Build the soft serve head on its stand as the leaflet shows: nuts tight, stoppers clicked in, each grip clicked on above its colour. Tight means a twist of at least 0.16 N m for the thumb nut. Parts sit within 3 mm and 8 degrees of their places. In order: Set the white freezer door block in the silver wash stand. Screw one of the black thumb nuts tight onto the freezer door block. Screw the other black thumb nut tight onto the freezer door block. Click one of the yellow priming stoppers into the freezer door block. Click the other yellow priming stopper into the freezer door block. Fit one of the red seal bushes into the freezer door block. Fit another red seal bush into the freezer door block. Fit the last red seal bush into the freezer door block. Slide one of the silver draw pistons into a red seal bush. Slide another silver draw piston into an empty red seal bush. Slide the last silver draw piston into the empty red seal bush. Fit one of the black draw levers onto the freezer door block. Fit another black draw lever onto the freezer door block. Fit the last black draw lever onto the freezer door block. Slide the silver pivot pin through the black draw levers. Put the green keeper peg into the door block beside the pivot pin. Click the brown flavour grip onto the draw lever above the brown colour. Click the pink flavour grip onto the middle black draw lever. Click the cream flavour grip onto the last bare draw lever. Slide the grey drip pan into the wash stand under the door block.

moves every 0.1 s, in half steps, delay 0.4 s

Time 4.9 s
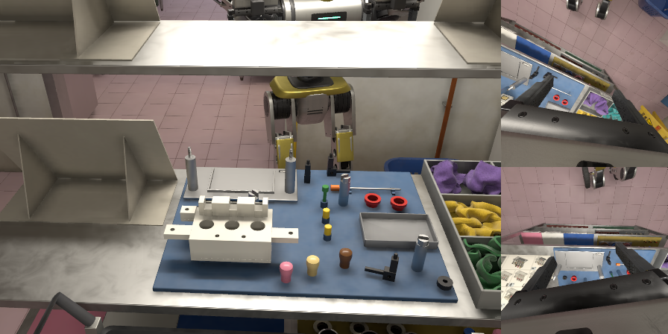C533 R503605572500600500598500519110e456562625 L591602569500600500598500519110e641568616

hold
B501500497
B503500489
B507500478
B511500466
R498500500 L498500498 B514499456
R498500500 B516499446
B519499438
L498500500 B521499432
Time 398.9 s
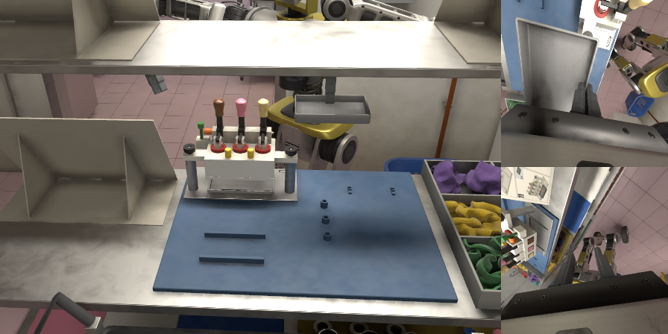C533 R434644584536588470444546568036e423602671 L542618512501600500507500600002e610584506

L432498568e426438510
L432498568
L434496566
L434496566
L432498568e417458527
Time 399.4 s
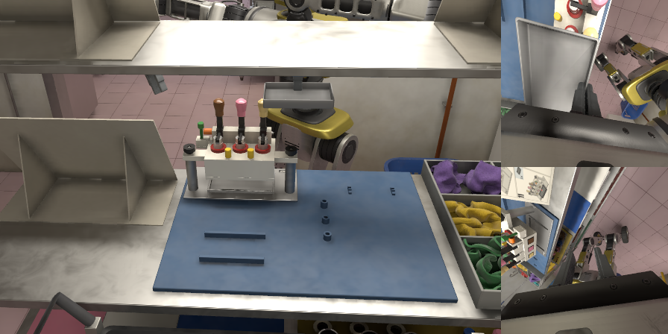C533 R434645584536588470444546568036e423601671 L527618528501600500507500600002e597570506

L434500568e417462533
L438502566
L446502556
L457508545
L469524533
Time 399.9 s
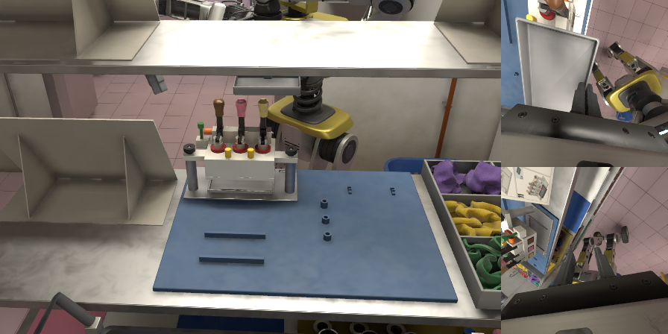C533 R434644584536588470444546568036e423601671 L509618545501600500506500600002e575557512

L479542521
L490558510
L496568504e474508499
L500574502e474510499
L500576500e470512497
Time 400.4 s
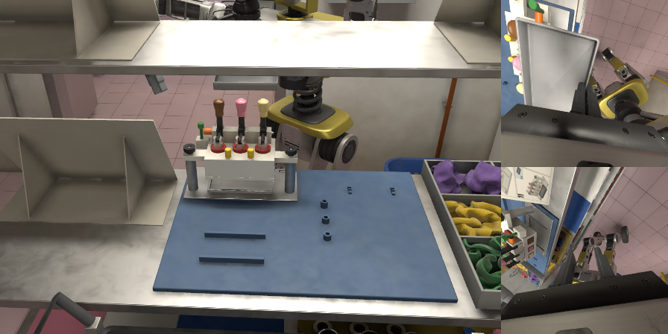C533 R434644584536588470444546568036e423601671 L498621558501600500507500600002e558553519

L498578498e466516497
L498576498
L498576502
L498572502
L498564500
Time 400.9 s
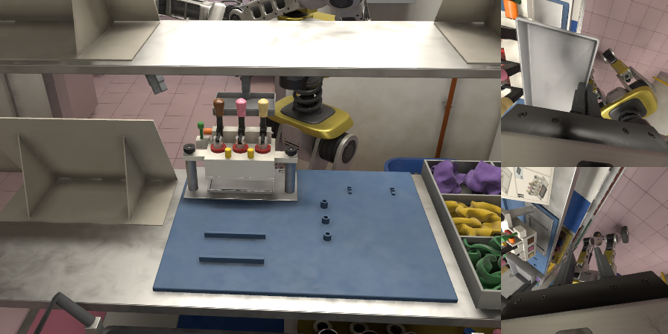C533 R434644584536588470444546568036e423601672 L497643558500600500507500600002e548556518

L500556500
L500552502
L500550502
L500546500
L500542498
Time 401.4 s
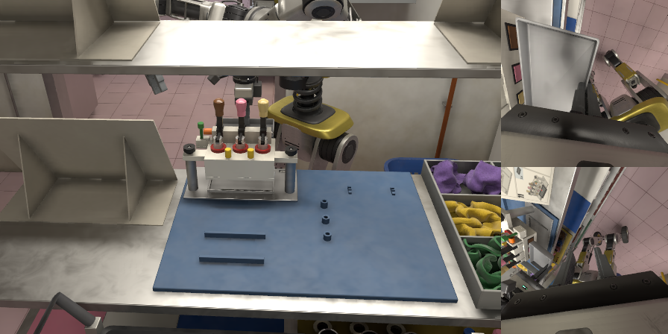C533 R434644584536588470444546568036e423601672 L496660558501600501507499600002e539561518

L500540498e474512513
L500538498
L500528500
L500516500
L500508498
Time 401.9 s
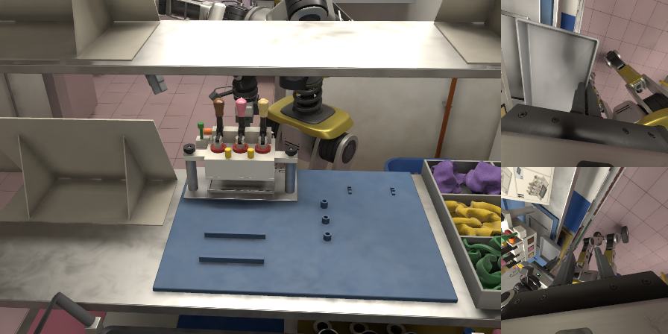C533 R434644584536588470444546568036e423601672 L496674559500600501507499600002e529567521

hold
hold
L500500496
L500500490
L498500486
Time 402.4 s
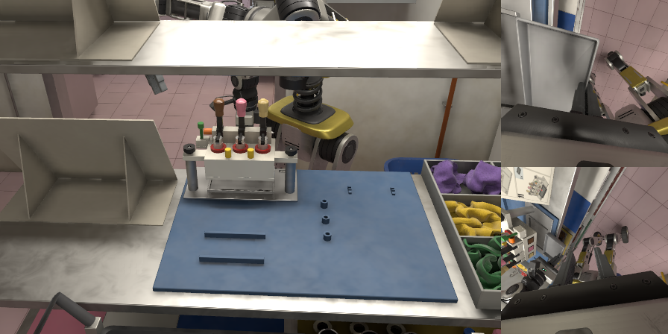C533 R434644584536588470444546568036e423601672 L496678558500600500507500600002e526569522

L498500486
L498500486
L499498484
L499498484
L498500486
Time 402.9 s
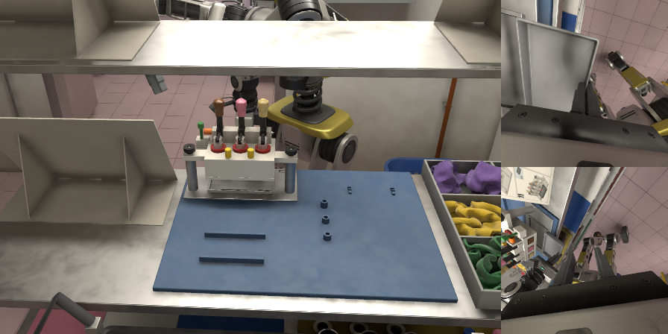C533 R434644584536588470444546568036e423601672 L496678556500600501507499600002e527569521

L498500486
L498500486
L498500486
L500500486
L498500486
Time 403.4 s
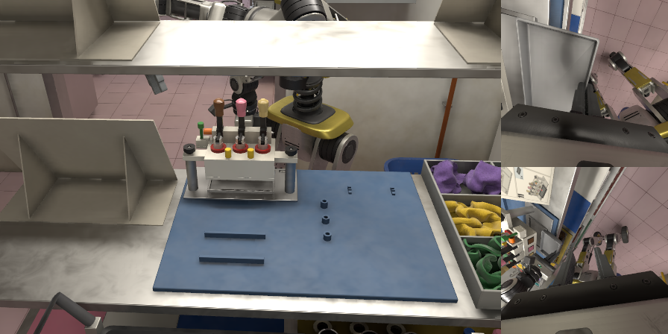C533 R434644584536588470444546568036e423601672 L496679552500600500507500600002e529570518

L498500486
L498500486
L498498488
hold
L500500498
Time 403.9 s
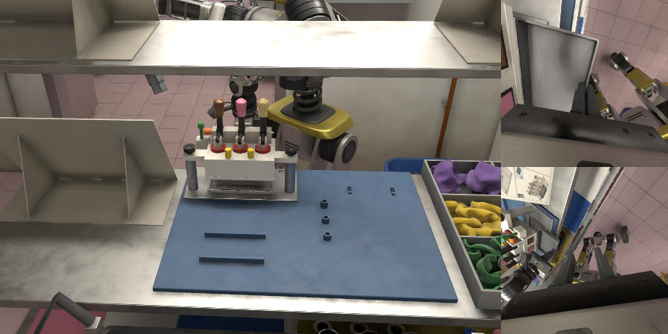C533 R434644584536588470444546568036e423601672 L495679548500600501507499600002e531570515

L500500500
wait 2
L500498498
L498498496
L498500494
L498500494
L500502496
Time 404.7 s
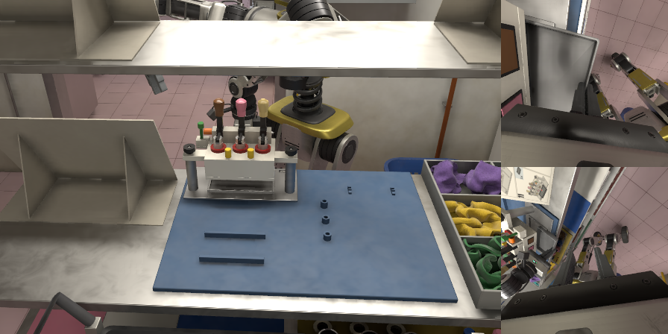C533 R434644584536588470444546568036e423601672 L495679547500600500507500600002e532571514

L500502498
hold
hold
L500502500500500500514
L500500500500500500511
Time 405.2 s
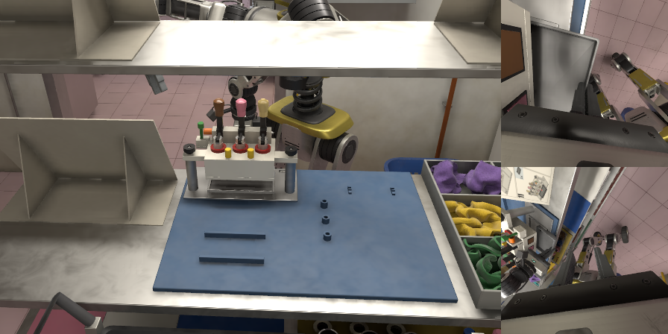C533 R434644584536588470444546568036e423601672 L495679545500600500507500600002e533571514

hold
hold
L500500500
hold
hold
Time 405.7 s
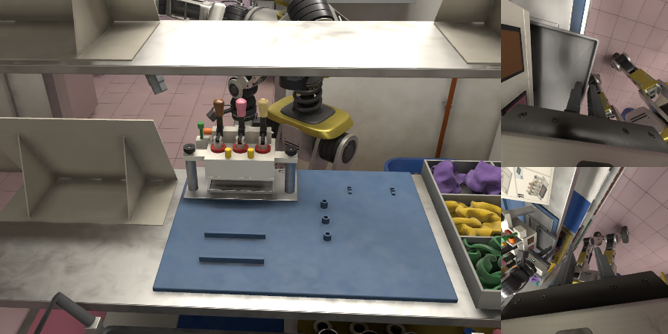C533 R434644584536588470444546568036e423601672 L495679545500600500507500600013e533571514

hold
L500500498498500500500
L500500498494500502500e498500502
L500500498492500502500e496502502
L500498500492500500500e494502504
L500498498490500500500e492496510
L500498498490500502500e489490516
L500496498490500502500
L500496498490500502500
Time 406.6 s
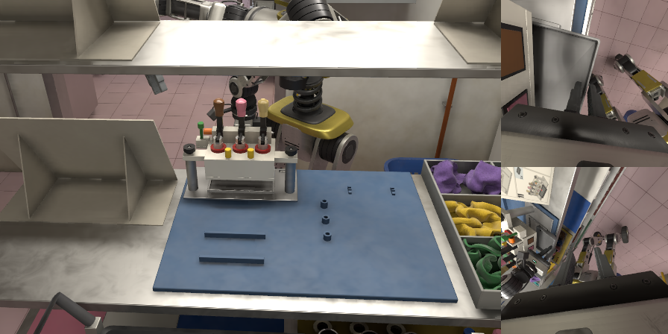C533 R434644584536588470444546568036e423601672 L495679545500600496507504600013e532571514

L500498496490500500500
L500498494490500500500
L500498494490500502500
L500498494490500502500
L498498492490500500500
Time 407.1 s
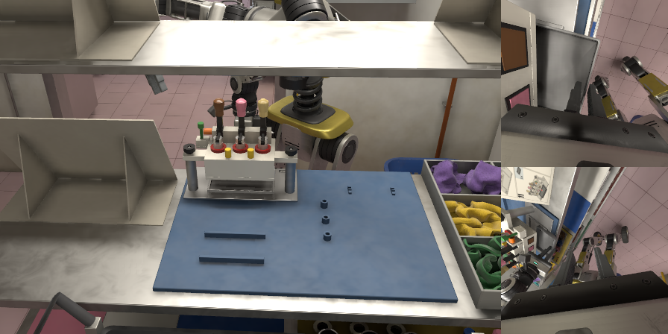C533 R434644584536588470444546568036e423601671 L495678544499599486507514599013e529568519

L498500492490500500500
L498500492490500502500
L500498492490500502500
L500498492490500500500
L500498492490500500500
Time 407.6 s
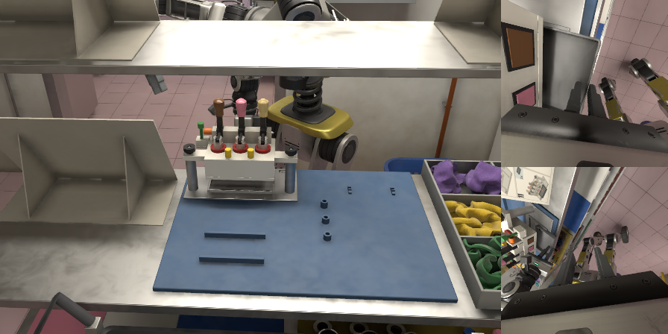C533 R434644584536588470444546568036e423601671 L495678543498597478507522597013e527567523

L498498494490500500500
L500500494490500502500e492504504
L500500492490500502500e494510496
L500500490490500500500e494510496
L498500490490500500500e494510498
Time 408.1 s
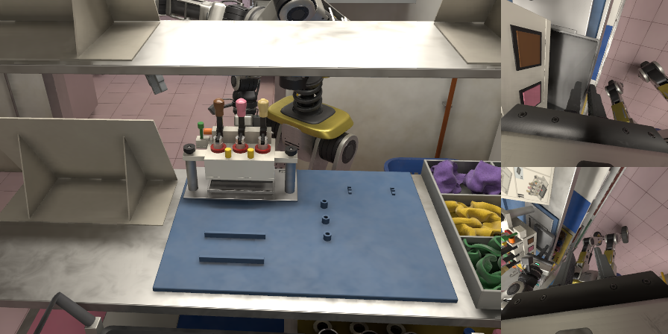C533 R434644584536588470444546568036e423601672 L495677540498595469506531595013e524566527

L498500492490500500500e494510498
L500500492490500502500e494510496
L500500490490500502500e492510496
L500500490490500500500e492510496
L498498490490500500500e494512498
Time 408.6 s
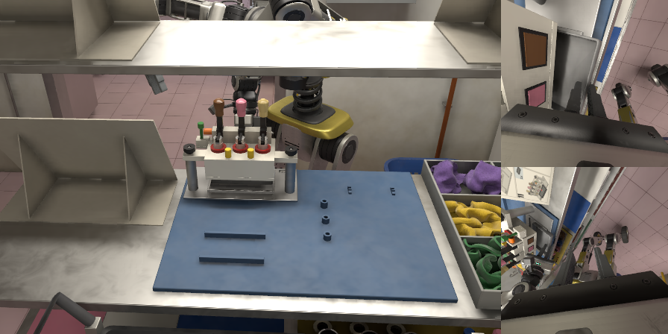C533 R434644584536588470444546568036e423601672 L495677538497592460506540591013e522568527

L498498492490500502500e494512498
L500500492490500502500e494512496
L502500492490500500500e492514496
L500500492490500500500e492514498
L498500492490500502500e492514498
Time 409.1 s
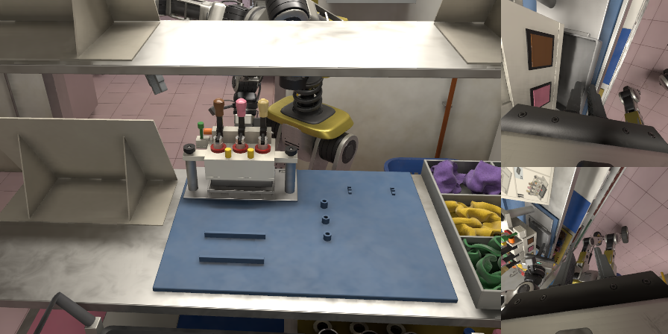C533 R434644584536588470444546568036e423601672 L494677536496587451506549587013e520571526

L498502490490500502500e492514498
L498500490490500500500e492514496
L498500490490500500500e492514496
L498500494492500502500e494514496
L500500494494500502500e496514494
